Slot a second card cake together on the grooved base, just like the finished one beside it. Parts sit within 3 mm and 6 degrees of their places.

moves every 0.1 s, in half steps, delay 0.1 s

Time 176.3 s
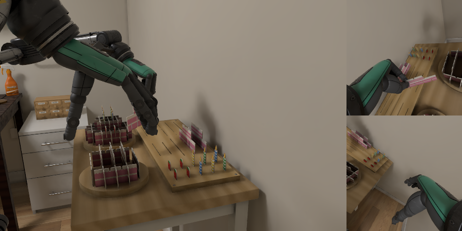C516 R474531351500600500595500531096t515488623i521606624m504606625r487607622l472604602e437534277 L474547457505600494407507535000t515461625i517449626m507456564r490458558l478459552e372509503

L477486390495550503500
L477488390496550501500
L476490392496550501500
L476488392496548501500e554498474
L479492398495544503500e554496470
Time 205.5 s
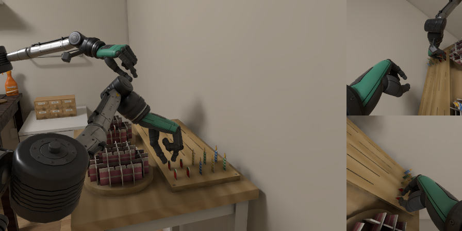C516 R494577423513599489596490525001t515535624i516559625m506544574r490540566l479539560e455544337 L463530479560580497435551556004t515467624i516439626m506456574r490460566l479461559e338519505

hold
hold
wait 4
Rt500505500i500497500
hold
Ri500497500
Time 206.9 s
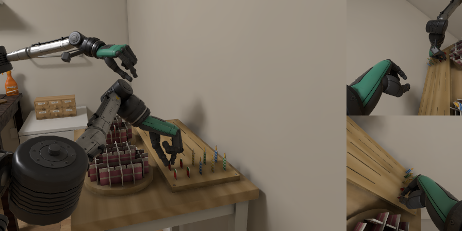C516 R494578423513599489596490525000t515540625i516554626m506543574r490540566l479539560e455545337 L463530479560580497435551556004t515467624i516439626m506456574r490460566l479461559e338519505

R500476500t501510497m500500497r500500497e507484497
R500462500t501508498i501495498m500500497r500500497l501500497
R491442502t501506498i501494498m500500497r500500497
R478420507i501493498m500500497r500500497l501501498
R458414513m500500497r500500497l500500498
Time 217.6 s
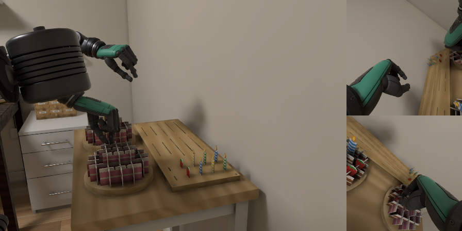C516 R454567430518598492596485523000t515537624i517551625m507544568r490541561l478540555e455507350 L463530479560580497435551556004t515467624i516439626m506456574r490460566l479461559e338519505

hold
R500502500
hold
hold
Rt500502499i500498499
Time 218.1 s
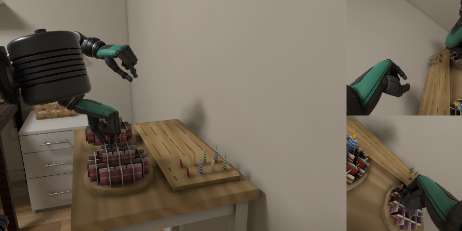C516 R454568430518598492596485523000t516538624i516552626m507544569r490541561l478540556e455508351 L463530479560580497435551556004t515467624i516439626m506456574r490460566l479461559e338519505

Rt500501500i500499500
Rt500499500i500501500
Rt500499500i500501500
Rt501498500i500502500
Rt500497500i499503500
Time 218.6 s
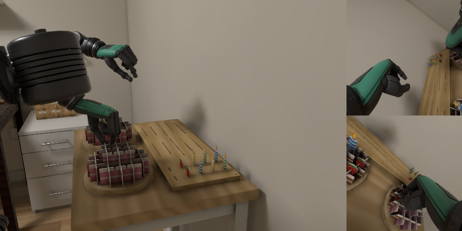C516 R454568430518598492596485523000t515537624i516553626m507544569r490541561l478540556e455508351 L463530479560580497435551556004t515467624i516439626m506456574r490460566l479461559e338519505

Rt500496500i499505500
Rt499498500i499505500m500500503r500500502l500500502
Rt499500500m500499503r500499503
Rt500501500m500500502r500499503
R500496500m500500502r500500502l501500502
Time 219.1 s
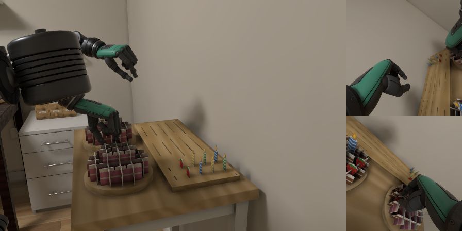C516 R454568430518598492596485523002t515534624i516559626m507543572r490541564l478539557e455508351 L463530479560580497435551556004t515467624i516439626m506456574r490460566l479461559e338519505

R498482500r500500502
R500462498
R513442497502500500500e497468485
R530430495504500501500
R560446492509498504500
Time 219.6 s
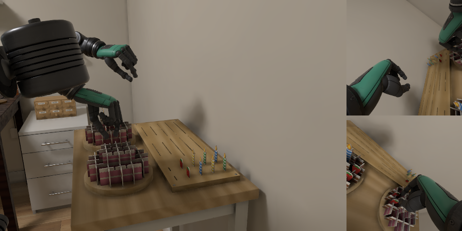C516 R456559430518598493596485523002t515535624i516559626m507543574r490540566l479539559e455505349 L463530479560580497435551556004t515467624i516439626m506456574r490460566l479461559e338519505

R585472487513498507500
R600496485514498510500
R605510484515498508500e512520441
R602516485515498508500
R598518486515498508500
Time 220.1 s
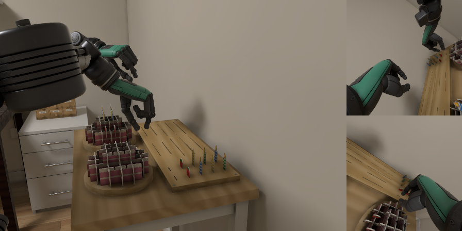C516 R479555427511599504597489523002t515535624i516559626m507543574r490540566l479539559e458506335 L464530479560580497435551556004t515467624i516439626m506456574r490460566l479461559e338519505

R594530485515498508500m499500501
R590544486513498505500e505534472
R573558488511498505500e504532484
R551566494507500504500
R525568498504500501500
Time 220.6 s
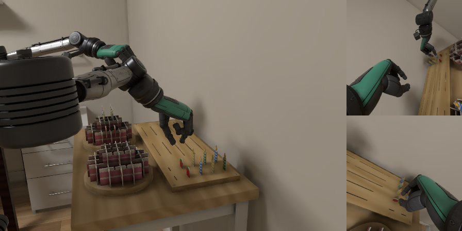C516 R501566424504599514597493524002t515535624i516559626m506543574r490540566l479539559e459514326 L464530479560580497435551556004t515467624i516439626m506456574r490460566l479461559e338519505

R506560499
R498544500
R498530500
R500516500
hold
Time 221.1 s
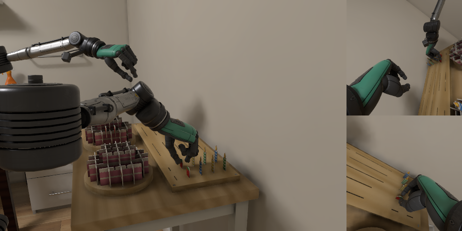C516 R503578424504599515597492524002t515535624i516559626m506543574r490540566l479539559e460521327 L463530479560580497435551556004t515467624i516439626m506456574r490460566l479461559e338519505

hold
hold
Rt500504500i501494500
hold
Rt500504500i501493499
R498500500t500504500i501495499
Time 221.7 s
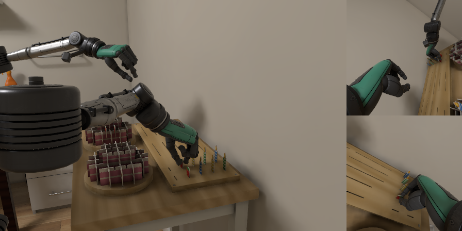C516 R503578424504599515597492524000t515538624i516555626m506543574r490540566l479539559e460521327 L463530479560580497435551556004t515467624i516439626m506456574r490460566l479461559e338519505

R498496500t500502499
R500490500t501506498i501493498m501500497r500500498l500500499
R500478500i501492497r500500497l500500497
R500464500t501507498m500500497e500480500
R497448497m500500497r500500497l501500498e499470496
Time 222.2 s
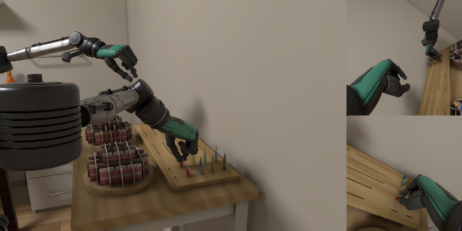C516 R503575424504599515597492524000t515539624i517551625m507543572r490540564l479539557e460521326 L464530479560580497435551556004t515467624i516439626m506456574r490460566l479461559e338519505

R493430496m500500497r500500497l501501498e498466491
R478424487m500500497l501501498e496466481
R455430473m500500497r500500497l500500498e495468462
R434444460500502502500m500500497l500500498e493472453
R421458452e490476446
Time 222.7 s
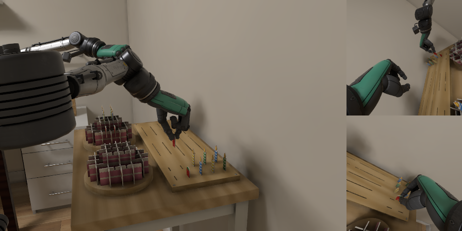C516 R496558420505599516597492524000t515539624i517552625m506543567r490540560l479540554e459512322 L463530479560580497435551556004t515467624i516439626m506456574r490460566l479461559e338519505

R417462450500502502500m500501498r500501498l500501499
R417466450500502502500
R419476452500502502500
R422494455500502502500r500502499
R442518466e492502473
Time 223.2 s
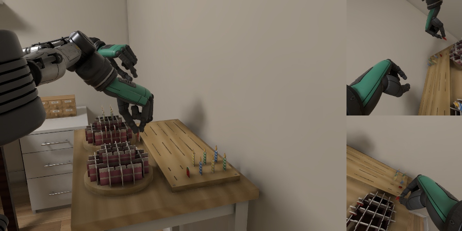C516 R475550407504599516597492521000t515539624i517552625m506544565r490541558l478541553e456508309 L463530479560580497435551556004t515467624i516439626m506456574r490460566l479461559e338519505

R469546482e497508485
R491556496e502518499
R498550500
R500532500
R498514500
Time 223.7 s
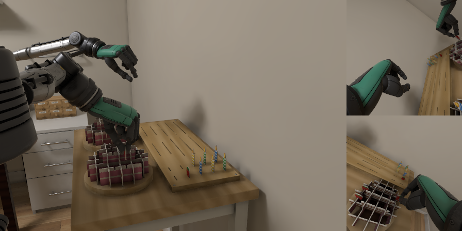C516 R469561404504599516597493521000t515539624i517552625m506544565r490543557l478541553e455511305 L464530479560580497435551556004t515467624i516439626m506456574r490460566l479461559e338519505

hold
hold
hold
R504504499497500503500t501505498i501495498
R507508497497498505500i501496499m500500501r500499501
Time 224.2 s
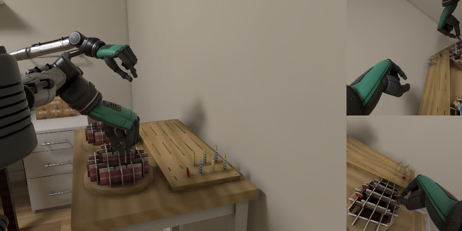C516 R469562404504599516597493521000t515539624i517552625m506544565r490543557l478541553e456512305 L463530479560580497435551556004t515467624i516439626m506456574r490460566l479461559e338519505

R504512499t500504499m500500502r500499502l500500501
R500512500t500503499i500496499
R500512500m500500502r500500502l501499502
R500514500i500497499m500499502
R500514498r500499502
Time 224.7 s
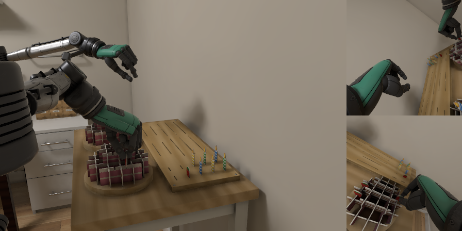C516 R470565403501599515597495522000t515538624i517552626m506544567r490542560l479540554e456513305 L463530479560580497435551556004t515467624i516439626m506456574r490460566l479461559e338519505

R498512500m500500502l500500501
R500510500t501503499
R500508500l500500501
hold
R498502500
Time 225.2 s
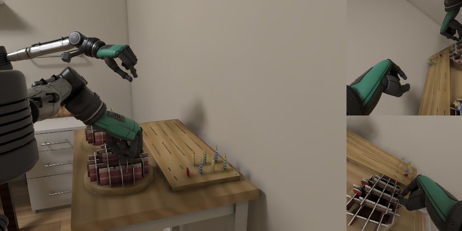C516 R470568403501599514597495522000t515538624i517552626m506544569r490541561l479540556e456515306 L463530479560580497435551556004t515467624i516439626m506456574r490460566l479461559e338519505

hold
R500500500
Rt500502500i500498500r500500501
Rt500501500i500499500r500500501
Rt500499500i500500499r500500499
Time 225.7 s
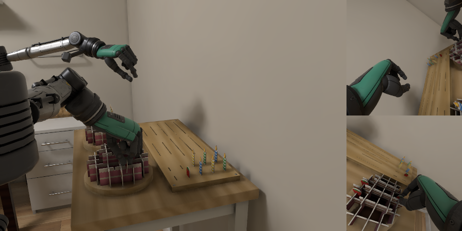C516 R470568403501599514597495522000t515538624i516552626m506544569r490541562l479540556e456515306 L463530479560580497435551556004t515467624i516439626m506456574r490460566l479461559e338519505

Ri500502500r500500499
Rt500498499i499504500
Rt500498499i499508501
Rt500498500i499507500
hold
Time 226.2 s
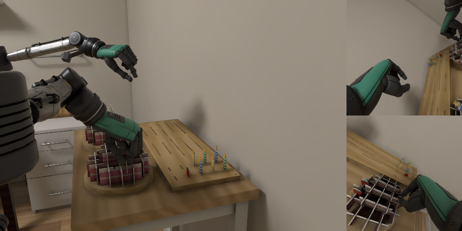C516 R470568403501599514597495522000t515535624i516553626m506544569r490541561l479540556e456515306 L463530479560580497435551556004t515467624i516439626m506456574r490460566l479461559e338519505

Ri499505499m500500502r500500502l500500502
Rt500501500m500499503l500499502
R500496500i500502500m500499503r500499503l500499502
R500482500m500500502r500500502
R502462500m500500502r500500502l500500502
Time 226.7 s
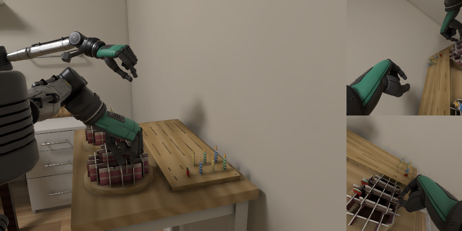C516 R470568403501599514597496522002t515534624i516559625m506543573r491540564l478539558e456515306 L463530479560580497435551556004t515467624i516439626m506456574r490460566l479461559e338519505

R512440501e496470499
R528432505r500500501e496466501
R557448511e499478506
R582474517500498498500
R594502520
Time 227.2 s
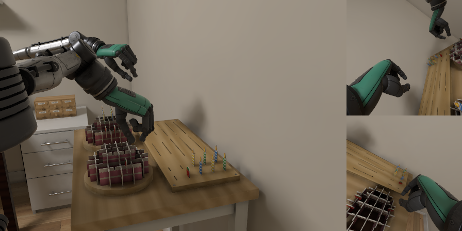C516 R479554405501599514597495522002t515535624i516559625m506543574r491540566l478539560e455509306 L463530479560580497435551556004t515467624i516439626m506456574r490460566l479461559e338519505

R595520523501498496500
R592536520e510518527
R584548518503500497500e510520529
R567562514503500497500
R547570509
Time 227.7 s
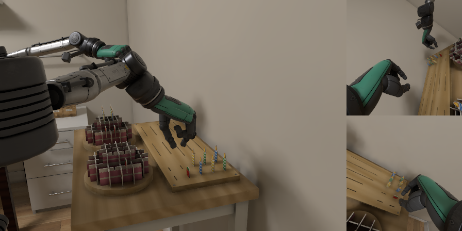C516 R502562410503599515597494523002t515535624i516559625m506543574r491540566l478539560e458513312 L463530479560580497435551556004t515467624i516439626m506456574r490460566l479461559e338519505

R524570504
R508560502
R498546501
R498532501
R498516500
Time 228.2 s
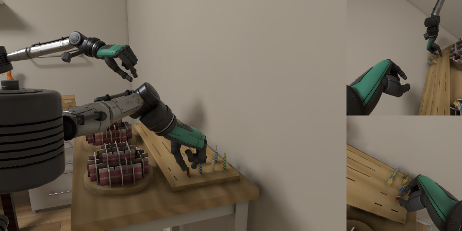C516 R507577411503599516597493524002t515535624i516559625m506543574r491540566l478539560e459520315 L463530479560580497435551556004t515467624i516439626m506456574r490460566l479461559e338519505

hold
hold
Rt500502500i500498500
R500500500t500504500i500496500
Rt500504500i500496500
Rt500504500i500495500
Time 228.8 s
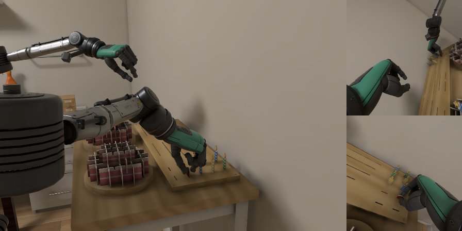C516 R507578411504599516597493523000t515537624i516557625m506543574r491540566l478539560e459522316 L463530479560580497435551556004t515467624i516439626m506456574r490460566l479461559e338519505

Rt500504500i500495500
Rt500504500
Rt501502499i501496498
Rt501506498i501493497m500500497r499500498l501500497
Rt501506497r500500497
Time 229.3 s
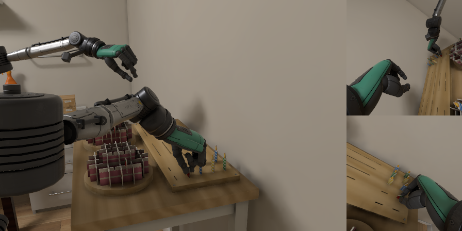C516 R507578411504599516597493523000t515539625i516553626m506543574r490540566l478539560e459522316 L463530479560580497435551556004t515467624i516439626m506456574r490460566l479461559e338519505

R500492500t500508498i501493498m500500497r500500497
R500482500m500500497r500500497l501500497e500486500
R500468498m500500497r500500497e499480496
R497456497i501492497m500500497r500500497l500500498e499478496
R482438496t501507498m500500497r500501497l500501498e496474489
